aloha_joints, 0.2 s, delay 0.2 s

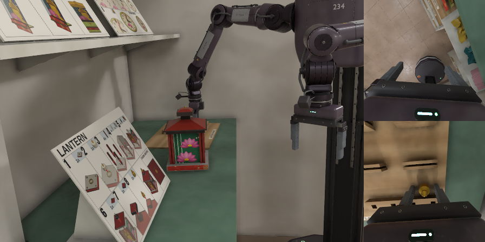R joints 11 100 -88 76 -13 24 -40, 118 -690 21, 0 0 -100, -82 -57 0, 50. L joints 83 33 -92 88 -83 -6 145, 503 144 160, 0 0 -100, 0 -100 0, 110. Torso joints 831. Base. Camera 1336 541 479, -65 -72 -25, -73 68 -7
[1.447, 0.580, -1.613, 1.543, -1.456, -0.100, 2.530, 1.00, 0.185, 1.753, -1.544, 1.331, -0.228, 0.412, -0.695, 0.46, 0.831, 0.000, 0.000, 0.000]

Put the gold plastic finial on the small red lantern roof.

[1.447, 0.580, -1.613, 1.543, -1.456, -0.100, 2.530, 1.00, 0.185, 1.754, -1.550, 1.334, -0.216, 0.408, -0.691, 0.00, 0.831, 0.000, 0.000, 0.000]
